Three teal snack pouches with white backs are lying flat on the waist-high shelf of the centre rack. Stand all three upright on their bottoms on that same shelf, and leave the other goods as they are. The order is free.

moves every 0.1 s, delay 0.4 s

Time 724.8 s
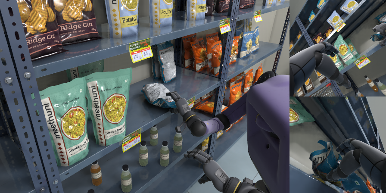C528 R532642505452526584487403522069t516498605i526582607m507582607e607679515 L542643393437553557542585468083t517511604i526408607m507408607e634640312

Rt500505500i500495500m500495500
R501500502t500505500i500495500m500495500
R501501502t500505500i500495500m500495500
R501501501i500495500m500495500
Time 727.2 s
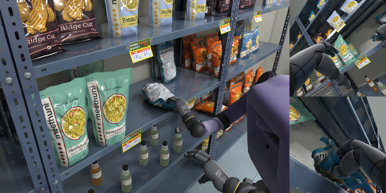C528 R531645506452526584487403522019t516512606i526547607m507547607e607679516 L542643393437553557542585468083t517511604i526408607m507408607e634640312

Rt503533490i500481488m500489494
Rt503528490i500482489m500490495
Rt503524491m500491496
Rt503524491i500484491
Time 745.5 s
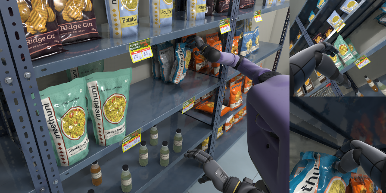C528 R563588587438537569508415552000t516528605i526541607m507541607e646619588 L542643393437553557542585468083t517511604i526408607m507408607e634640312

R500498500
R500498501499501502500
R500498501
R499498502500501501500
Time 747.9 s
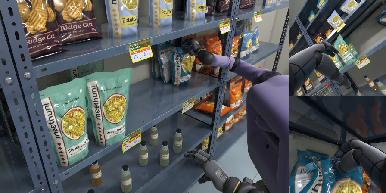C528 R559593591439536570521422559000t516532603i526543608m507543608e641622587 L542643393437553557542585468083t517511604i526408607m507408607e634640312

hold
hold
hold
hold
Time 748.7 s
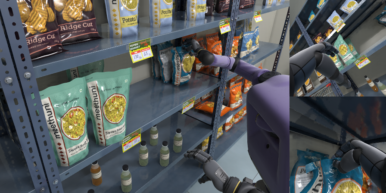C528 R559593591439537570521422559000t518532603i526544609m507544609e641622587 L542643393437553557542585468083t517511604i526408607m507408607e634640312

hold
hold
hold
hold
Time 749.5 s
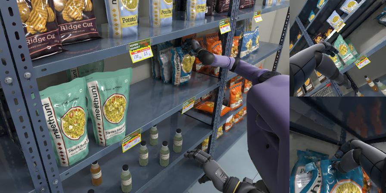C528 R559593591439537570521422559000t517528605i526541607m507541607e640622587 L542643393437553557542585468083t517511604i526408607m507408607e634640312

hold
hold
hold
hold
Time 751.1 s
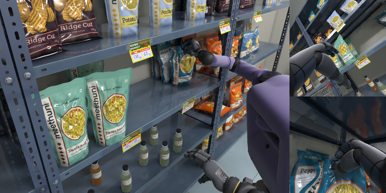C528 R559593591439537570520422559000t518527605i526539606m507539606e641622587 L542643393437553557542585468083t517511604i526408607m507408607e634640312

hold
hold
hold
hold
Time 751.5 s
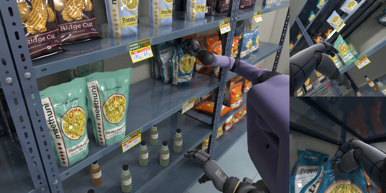C528 R559593591439537570520422559000t518527605i526539606m507539606e641622587 L542643393437553557542585468083t517511604i526408607m507408607e634640312

Ri500482488
Rt502522491i500481487
hold
hold
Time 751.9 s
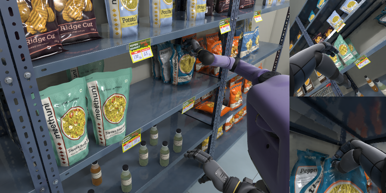C528 R559593591439537570521422559000t518529604i526540607m507540607e641622587 L542643393437553557542585468083t517511604i526408607m507408607e634640312

hold
hold
hold
hold
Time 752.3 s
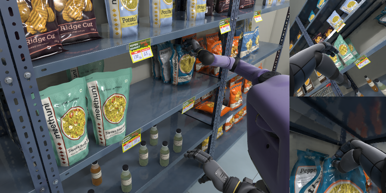C528 R559593591439537570521422559000t518531604i526542608m507542608e641622587 L542643393437553557542585468083t517511604i526408607m507408607e634640312

hold
hold
hold
Rt502523490
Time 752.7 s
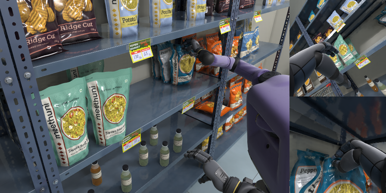C528 R559593591439537570520422559000t518532604i526542608m507542608e640622587 L542643393437553557542585468083t517511604i526408607m507408607e634640312

hold
Rt502525489
hold
hold
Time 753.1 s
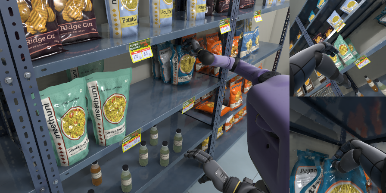C528 R559593591439536570521422559000t517528605i526541607m507541607e640622587 L542643393437553557542585468083t517511604i526408607m507408607e634640312

hold
hold
hold
hold
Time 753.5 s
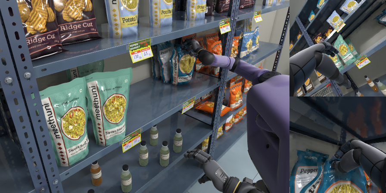C528 R559593591439536570521422559000t518528605i526540607m507540607e640622587 L542643393437553557542585468083t517511604i526408607m507408607e634640312

hold
hold
R502498500501500499500
hold
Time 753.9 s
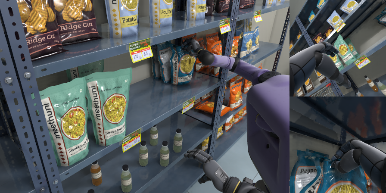C528 R559593591439536570521422559000t518528605i526540606m507540607e640622587 L542643393437553557542585468083t517511604i526408607m507408607e634640312

R501498500502499498500
R501498500502497496500
R501498500503497495500
R501498500503497495500
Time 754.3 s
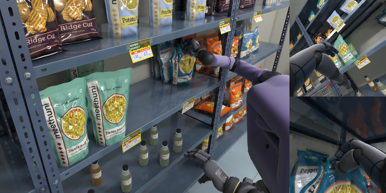C528 R559593591439537570520421558000t518529605i526540607m507540607e641622587 L542643393437553557542585468083t517511604i526408607m507408607e634640312

R501499500503496495500
R502498500504496495500
R501498500504497495500
R501498500504497495500
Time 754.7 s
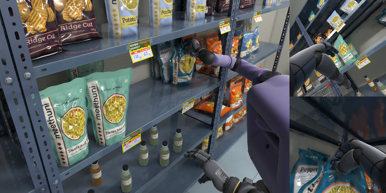C528 R559593591439538570514419556000t518528605i526540607m507540607e643621588 L542642393437553557542585468083t517511604i526408607m507408607e634640312

R501498500503497496500
R501498500503497496500
R501498500
R501498500502499499500
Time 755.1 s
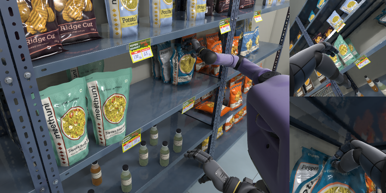C528 R559593591438539569505415552000t518528605i526540607m507540607e647619588 L542642393437553557542585468083t517511604i526408607m507408607e634640312

R501498500501499499500
hold
hold
hold
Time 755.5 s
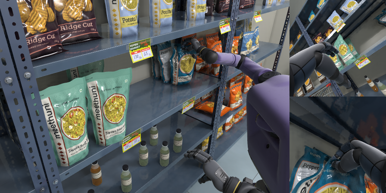C528 R559592591438539568498413549000t518528605i526540607m507540607e650618589 L542643393437553557542585468083t517511604i526408607m507408607e634640312

hold
hold
hold
hold
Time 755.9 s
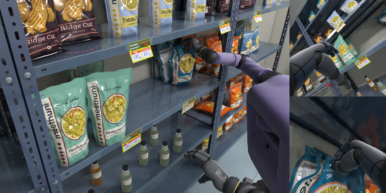C528 R559592591438540567496412548000t518529605i526540607m507540607e650618589 L542643393437553557542585468083t517511604i526408607m507408607e634640312

hold
Ri500484489
hold
hold
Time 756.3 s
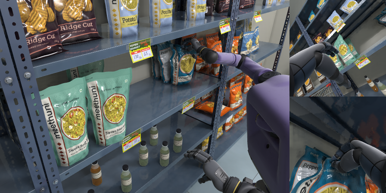C528 R559592591438540568497412548000t518527605i526540606m507540606e650618589 L542643393437553557542585468083t517511604i526408607m507408607e634640312

hold
hold
hold
hold
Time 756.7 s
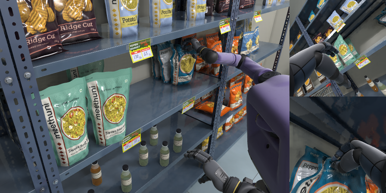C528 R559592591438540568497412548000t518526606i526539606m507539606e650618589 L542643393437553557542585468083t517511604i526408607m507408607e634640312

hold
hold
hold
hold
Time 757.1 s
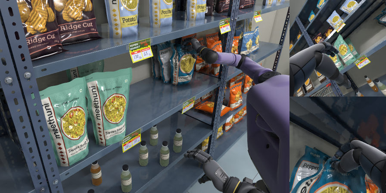C528 R559592591438540568497412548000t518527605i526540606m507540606e650618589 L542643393437553557542585468083t517511604i526408607m507408607e634640312

hold
hold
hold
hold
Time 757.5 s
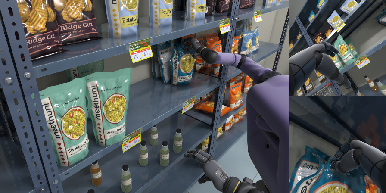C528 R559592591438540567496412548000t518528605i526540607m507540607e650618589 L542643393437553557542585468083t517511604i526408607m507408607e634640312

hold
hold
hold
hold
hold
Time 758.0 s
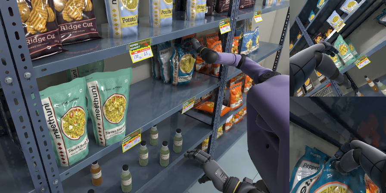C528 R559592591438540567497412548000t519529605i526541607m507541607e650618589 L542643393437553557542585468083t517511604i526408607m507408607e634640312

hold
hold
hold
hold
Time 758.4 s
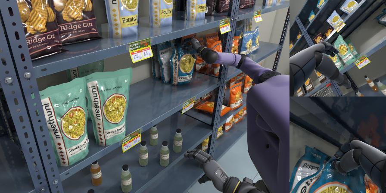C528 R559592591438540568497412548000t518529605i526541607m507541607e650618589 L542643393437553557542585468083t517511604i526408607m507408607e634640312

hold
hold
hold
hold
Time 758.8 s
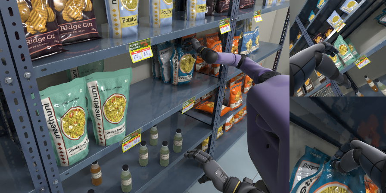C528 R559592591438540567497412548000t518529605i526541607m507541607e650618589 L542643393437553557542585468083t517511604i526408607m507408607e634640312

Ri500479486
hold
hold
hold
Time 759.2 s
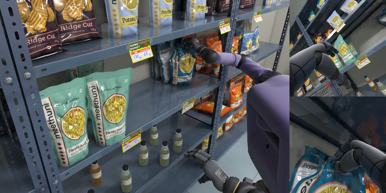C528 R559592591438540567496412548000t517531604i526543608m507543608e650618589 L542643393437553557542585468083t517511604i526408607m507408607e634640312

hold
R502498499t503521491
hold
hold
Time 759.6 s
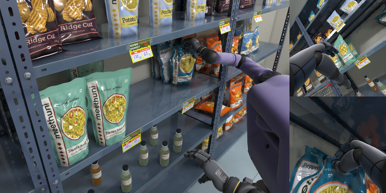C528 R559592591438540567496412548000t517531604i526543608m507543608e650618589 L542643393437553557542585468083t517511604i526408607m507408607e634640312

hold
hold
hold
hold
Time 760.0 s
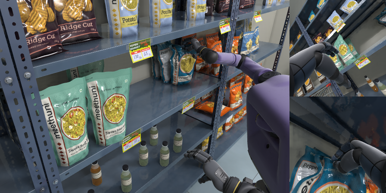C528 R559592591438540568496412548000t516531604i526542608m507543608e650618589 L542643393437553557542585468083t517511604i526408607m507408607e634640312

hold
hold
hold
hold
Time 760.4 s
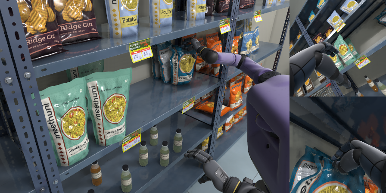C528 R559592591438540567496412548000t518530604i526542608m507542608e650618589 L542643393437553557542585468083t517511604i526408607m507408607e634640312

hold
hold
hold
hold
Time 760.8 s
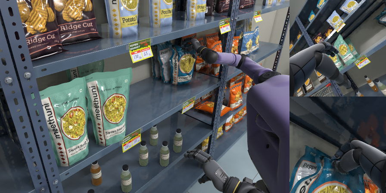C528 R559592591438540567496412548000t519530604i526542608m507542608e650618589 L542643393437553557542585468083t517511604i526408607m507408607e634640312

hold
hold
hold
hold
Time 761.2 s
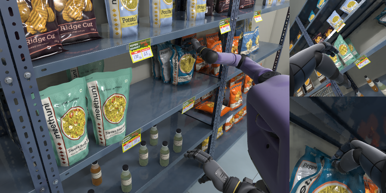C528 R559592591438540567496412548000t519530604i526542607m507542608e650618589 L542643393437553557542585468083t517511604i526408607m507408607e634640312

hold
hold
hold
hold
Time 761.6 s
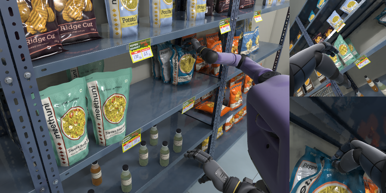C528 R559592591438540568496412548000t519530604i526541607m507542607e650618589 L542643393437553557542585468083t517511604i526408607m507408607e634640312

hold
hold
hold
hold
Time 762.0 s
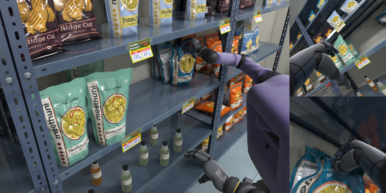C528 R559592591438540567496412548000t519530604i526541607m507541607e650618589 L542643393437553557542585468083t517511604i526408607m507408607e634640312

hold
hold
hold
hold
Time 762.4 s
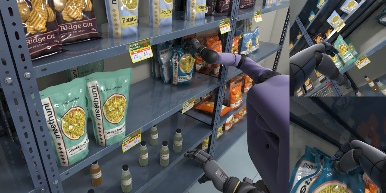C528 R559592591438540568496412548000t519529605i526540607m507540607e650618589 L542643393437553557542585468083t517511604i526408607m507408607e634640312

hold
hold
hold
hold
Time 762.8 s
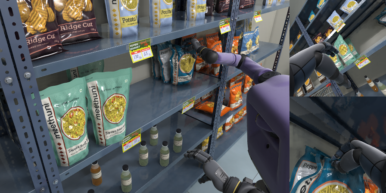C528 R559592591438540567496412548000t519529605i526540607m507540607e650618589 L542643393437553557542585468083t517511604i526408607m507408607e634640312

hold
hold
hold
hold
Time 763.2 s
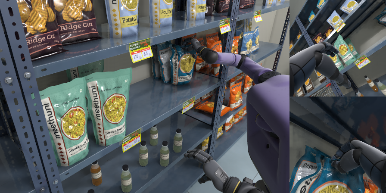C528 R559592591438540567496412548000t519529605i526540607m507540607e650618589 L542643393437553557542585468083t517511604i526408607m507408607e634640312

hold
hold
hold
hold
hold
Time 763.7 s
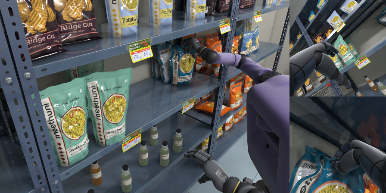C528 R559592591438540568496412548000t519529605i526540607m507540607e650618589 L542643393437553557542585468083t517511604i526408607m507408607e634640312

Ri500483488
hold
hold
hold
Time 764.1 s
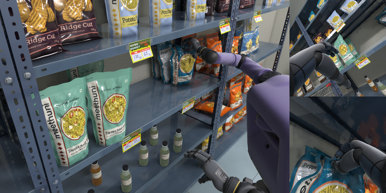C528 R559592591438540568496412548000t519529605i526540607m507540607e650618589 L542643393437553557542585468083t517511604i526408607m507408607e634640312

hold
hold
hold
hold
hold
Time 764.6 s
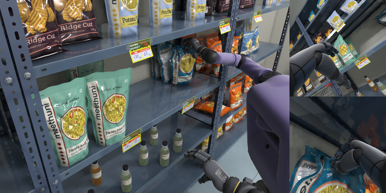C528 R559592591438540568496412548000t520529605i526540607m507540607e650618589 L542643393437553557542585468083t517511604i526408607m507408607e634640312

R501498501
R499499502
R497499504
R496499506501500501500
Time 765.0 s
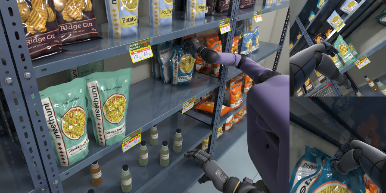C528 R559592591438540567496412548000t519529605i526540607m507540607e650618589 L542643393437553557542585468083t517511604i526408607m507408607e634640312

R495500508
R493500509
R492500509501499500500
R492500509
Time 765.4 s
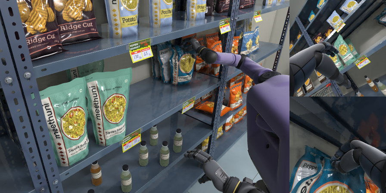C528 R558593592438540567496412548000t518528605i526540607m507540607e650618589 L542643393437553557542585468083t517511604i526408607m507408607e634640312

R492500510
R491500510501499501500
R492500510t502525489
R493500509
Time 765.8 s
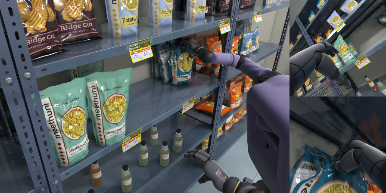C528 R555593596437538568497412547000t518528605i526540606m507540606e649618589 L542643393437553557542585468083t517511604i526408607m507408607e634640312

R494500508i500485490
R495500507501500501500
R496499505
R498499503
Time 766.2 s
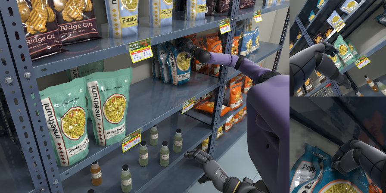C528 R550594601436537567497411546000t518526606i526538605m507538605e648619589 L542643393437553557542585468083t517511604i526408607m507408607e634640312

R500498500
hold
hold
hold
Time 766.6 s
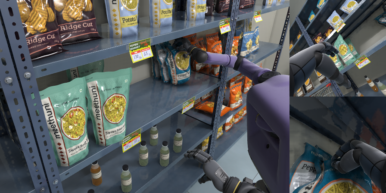C528 R548594604436536568498411545000t518528605i526540606m507540606e646620588 L542643393437553557542585468083t517511604i526408607m507408607e634640312

hold
hold
hold
hold
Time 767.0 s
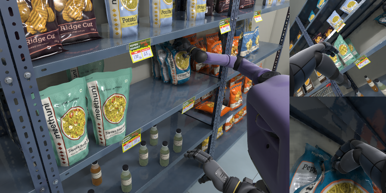C528 R547594604436536568498411545000t517527605i526537605m507538605e646620588 L542643393437553557542585468083t517511604i526408607m507408607e634640312

hold
hold
Rt502523490i500489492m500496497
Rt500508498i500506500m500510502
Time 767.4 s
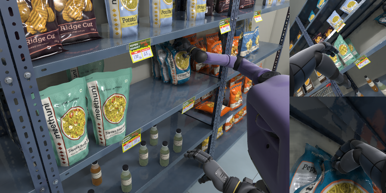C528 R547594604436536568498411545000t517528605i526537605m507537605e646620588 L542643393437553557542585468083t517511604i526408607m507408607e634640312

Rt500486501i500529503m500528503
Rt500477501i500538502m500538503
Rt499471500i500534499m500532500
Rt499475498i500519498m500516498
